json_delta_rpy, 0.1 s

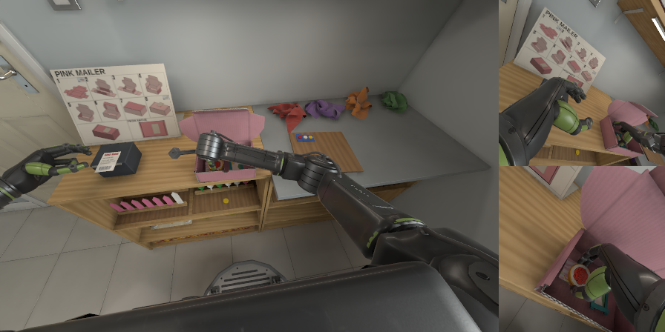R 523 70 28, 0 0 -100, 100 2 0, 49, tips 15 15 125, 24 78 125, 6 80 125, -10 43 56, -22 41 51. L 461 407 189, 29 -92 -26, -95 -30 0, 41, tips 15 -19 124, 23 -75 125, 6 -75 125, -10 -41 66, -21 -39 60. Base. Head -8 52. Camera 96 -7 541, 61 -9 -79, -14 -99 0

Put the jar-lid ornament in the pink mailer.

{"right": {"grip": 0.39, "thumb": {"thumb_x": -0.5, "thumb_y": -14.0, "thumb_z": 2.4}, "index": {"index_x": 1.0, "index_y": 5.5, "index_z": 0.6}, "middle": {"middle_x": 0.0, "middle_y": 7.3, "middle_z": 1.7}}}
